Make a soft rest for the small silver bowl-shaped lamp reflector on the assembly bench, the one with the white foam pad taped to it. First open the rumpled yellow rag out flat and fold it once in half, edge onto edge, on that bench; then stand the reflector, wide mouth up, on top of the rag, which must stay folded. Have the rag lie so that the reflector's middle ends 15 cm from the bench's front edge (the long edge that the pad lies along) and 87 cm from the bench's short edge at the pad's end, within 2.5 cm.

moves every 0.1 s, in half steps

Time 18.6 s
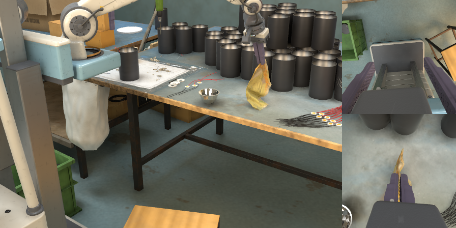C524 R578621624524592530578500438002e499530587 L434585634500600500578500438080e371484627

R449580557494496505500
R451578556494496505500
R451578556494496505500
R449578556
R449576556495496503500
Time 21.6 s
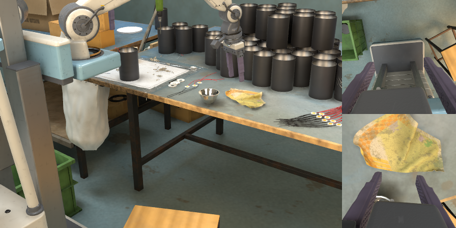C524 R557635625512599507546500411055e495528597 L434585634500600500578500438080e371484627

hold
R532524506501508496491
R564548509502516492482
R588568513503524490500
R592572514505524489496
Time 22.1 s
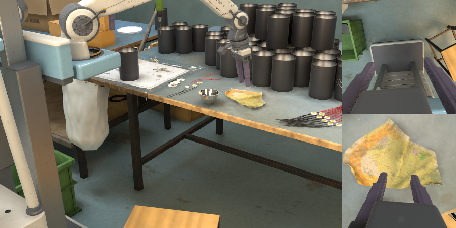C524 R567642627516598506537500407033e499537598 L434585634500600500578500438080e371484627

R576568511505520489500
R556564509503514490500
R532558506502510494500
R516552503
R506538502
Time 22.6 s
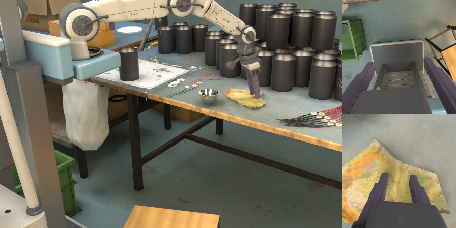C524 R576654628521598506529500404033e503557599 L434585634500600500578500438080e371484627

R502522501501500498522
R504510501
R502504501500500500540
R502504501500500500523
R502500501
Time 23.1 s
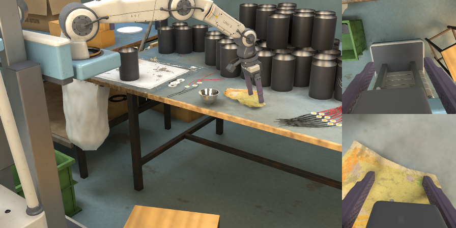C524 R577656628522597507529500404078e503560599 L434585634500600500578500438080e371484627

R497480501
R492456500499498502500
R475436499499494502500
R454430499498490506500
R432432498498486508500
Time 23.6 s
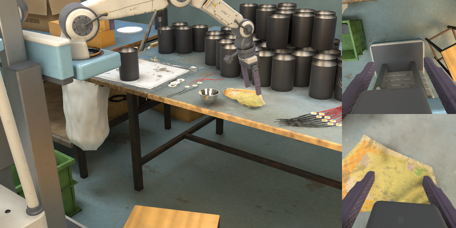C524 R572647628520598507532500405078e502549599 L434585634500600500578500438080e371484627

R415434497495484509500
R407436496495482511500
R409442495495482511500
R436458497498486508500
R465478498
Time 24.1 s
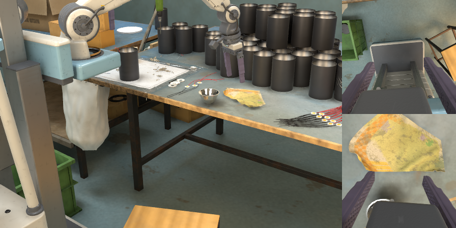C524 R555635627514599506543500410078e494528599 L434585634500600500578500438080e371484627

hold
hold
R498500499499500502500
R500500500
hold
hold
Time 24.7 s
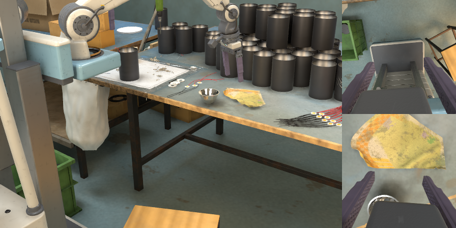C524 R555635627512599506544500410078e494527598 L434585634500600500578500438080e371484627

R500518535501498498485
R499536571502498494468
R497550599504496495500
R496552608504496493483
R496554608504496493500
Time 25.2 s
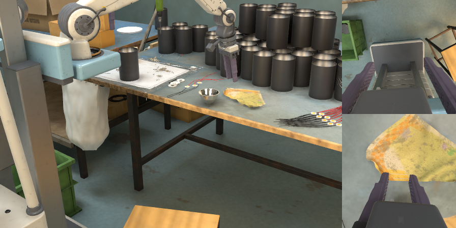C524 R554641641515599508545500411029e494535606 L434585634500600500578500438080e371484627

R497554604504496493497
R498552581
R498548554
R498546527501500498500
R498544512
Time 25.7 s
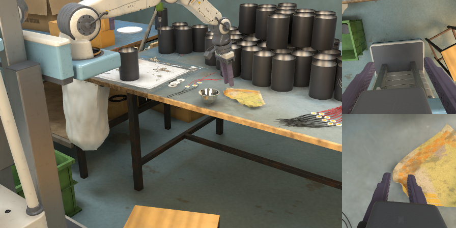C524 R554652656518598509547500412026e493549614 L434585634500600500578500438080e371484627

R501534504501500498500
R502520501501500498486
R498510499
R498504499500500500479
R496502499
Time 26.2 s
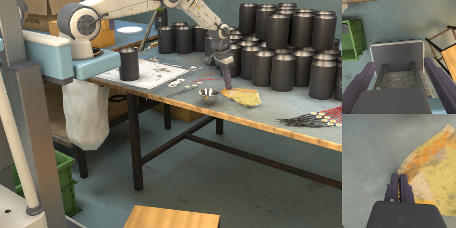C524 R554657657519598509547500412001e493552615 L434584634500600500578500438080e371484627

R497502497
hold
hold
hold
hold
R504472493
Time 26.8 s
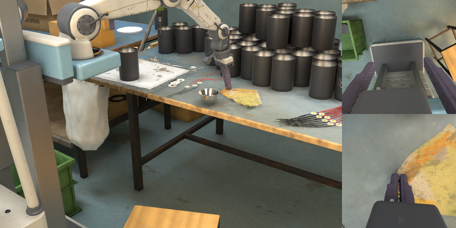C524 R553656657518598509547500412001e493552615 L434585634500600500578500438080e371484627

R511442485
R519420472
R523420459
R529430448
R534440437
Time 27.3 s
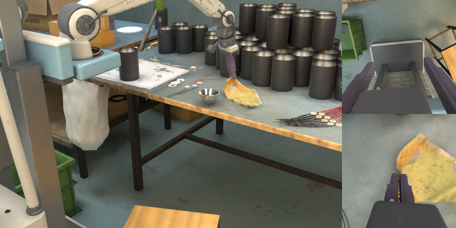C524 R558642649518598510547500412001e493542610 L434585634500600500578500438080e371484627

R536454430
R541466423
R542482419
R542494417
R542512417
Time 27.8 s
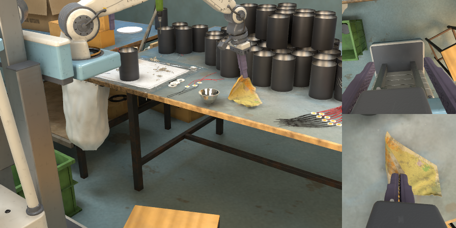C524 R567637633518598510547500412001e497537601 L434585634500600500578500438080e371484627

R542526419
R539542426
R535552433
R527558446
R521558458
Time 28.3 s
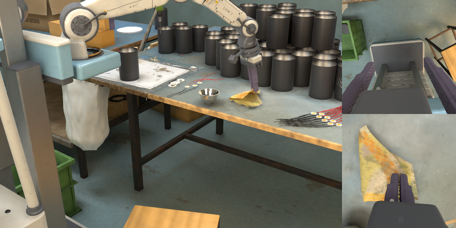C524 R574646619518598510547500412001e503544593 L434585634500600500578500438080e371484627

R517554472
R513550479
R509536486
hold
hold
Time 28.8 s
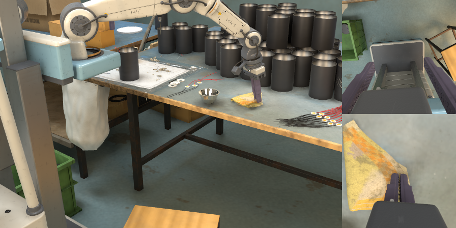C524 R576654615518598509547500412001e505552591 L434585634500600500578500438080e371484627

hold
hold
R501502496500500500510
R505504491
R511506478
R516502469
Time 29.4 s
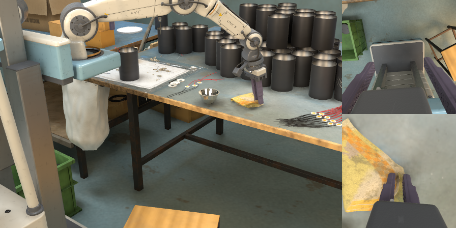C524 R577655613518598509547500412011e505553590 L434585634500600500578500438080e371484627

R510472476
R494440494500500500529
R462422515499500502500
R428426530496500505532
R398436540495500509500
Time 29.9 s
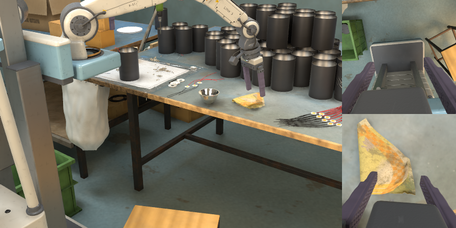C524 R571643614517598509547500412072e503542590 L434585635500600500578500438080e371484627

R389444541495500511500
R416462528
R454480515
R484494505499500504500
hold
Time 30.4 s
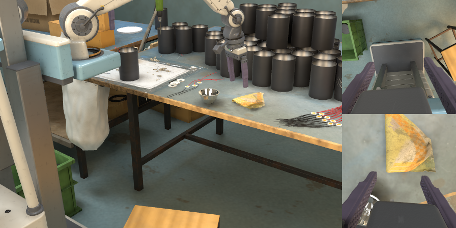C524 R558637618513599507547500412072e496528593 L434585634500600500578500438080e371484627

hold
R500500500
R487500494506504502490
R462502486515510507500
R440504477524516511490
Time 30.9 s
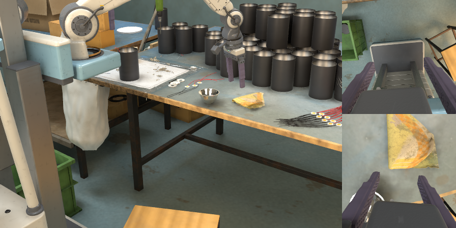C524 R556637618511599509545503411062e496527592 L434585635500600500578500438080e371484627

R427504473529518513500
R423504472531520514490
R423502472531520516500
R423502472531520516490
R423502472531520516500
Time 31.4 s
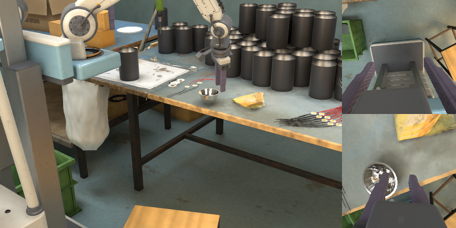C524 R538638611503595531529529409032e494519583 L434585635500600500578500438080e371484627

R438502477526516512500
R462502486517510507500
R483500495
hold
hold
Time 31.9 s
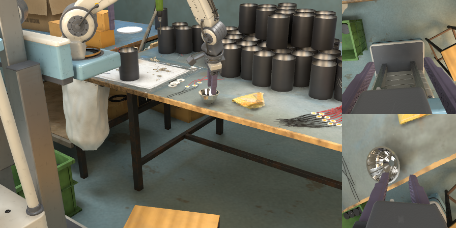C524 R532638609501592540522539411032e493517577 L434585634500600500578500438080e371484627

hold
R500520508
R499540516
R500552521
R500552521
R499546518
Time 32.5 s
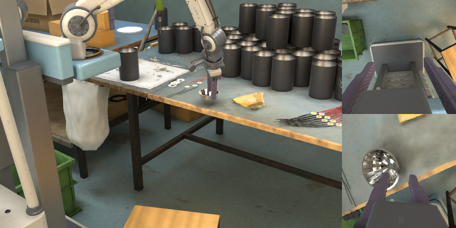C524 R532646612501592540522539411032e497522580 L434585634500600500578500438080e371484627

R499540518
R500528513
hold
hold
R500500500500500500468
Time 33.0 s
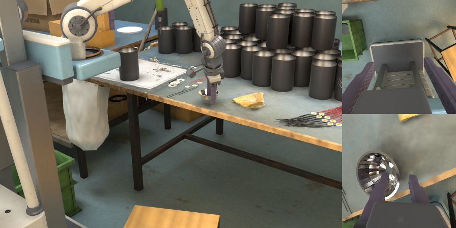C524 R532651614501592540522539411032e499527582 L434585634500600500578500438080e371484627

hold
hold
hold
hold
hold
R503476499
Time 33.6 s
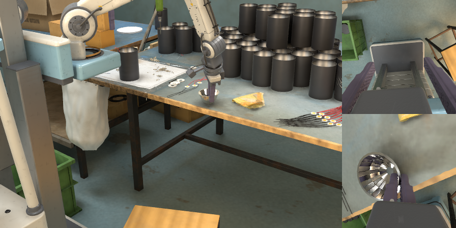C524 R532651614501592540522539411004e499527582 L434585634500600500578500438080e371484627

R511452499
R542448498
R576460496
R609478494
R628488491
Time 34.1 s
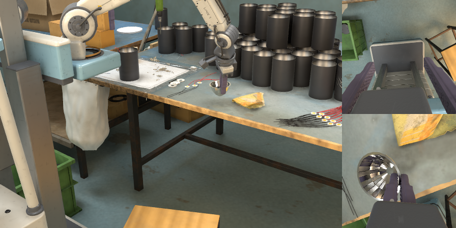C524 R542643614501592540522539411004e498526580 L434585634500600500578500438080e371484627

R636496492
R638498492500502500500
R624502492
R605508493
R570518496
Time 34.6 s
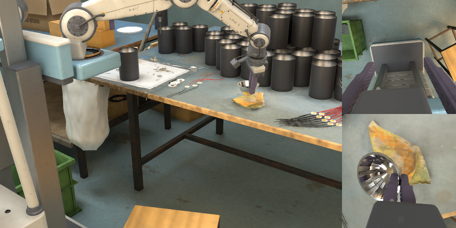C524 R569643612500592540522539410004e507546578 L434585634500600500578500438080e371484627

R542528498
R519534500
R508536500
R503526499
hold
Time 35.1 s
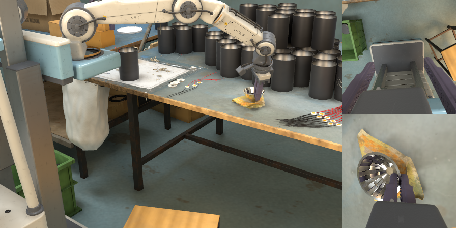C524 R574650612501592540521539410004e509558578 L434585634500600500578500438080e371484627

hold
hold
R499500502500500500522
hold
hold
hold
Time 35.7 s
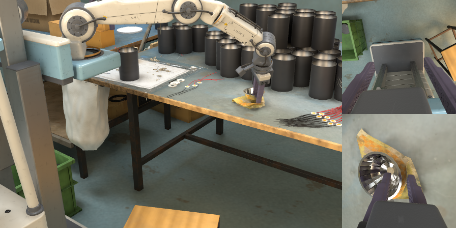C524 R574650612501592540521539410026e509558578 L434585634500600500578500438080e371484627

R501494498
R499470489
R498442479500500500505
R491422468
R480416462500500500525
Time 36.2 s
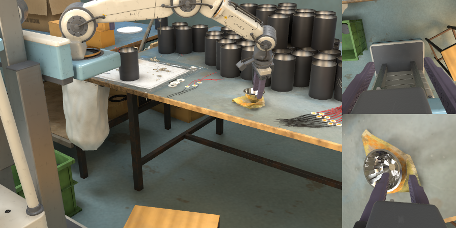C524 R574643609501592540522539410031e508551576 L434585634500600500578500438080e371484627

R455418450
R430420441500500500524
R412422431
R409428434
R433450452
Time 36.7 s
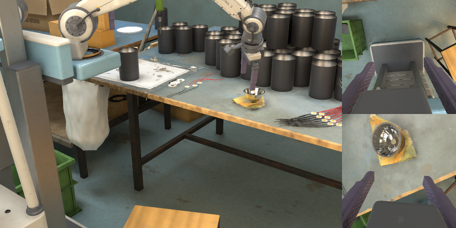C524 R560626597502591540522539411080e499525569 L434585634500600500578500438080e371484627

R462474474
hold
hold
hold
hold
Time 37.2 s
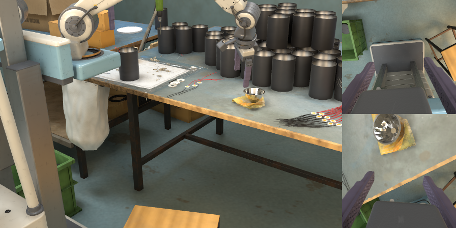C524 R556623594502592540521539410080e496520568 L434585634500600500578500438080e371484627

hold
hold
hold
hold
hold
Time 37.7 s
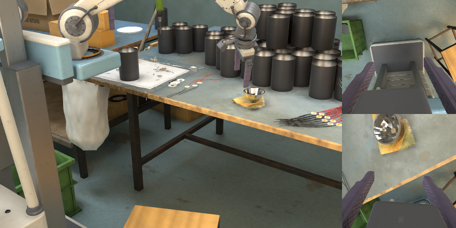C524 R556623594501592540521539410080e496520568 L434585634500600500578500438080e371484627

done
